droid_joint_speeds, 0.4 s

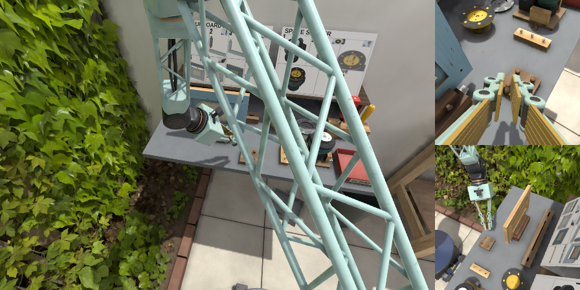R joints -43 45 119 -70 48 -8, 658 270 931, 43 -55 -71, -87 -47 -16, 11. Torso joints 155. Camera 56 226 1582, 64 14 -75, 21 -98 0

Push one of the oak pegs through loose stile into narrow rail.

[-0.15, -0.09, -0.13, 0.01, 0.02, 1.23, 1.00, 0.000]
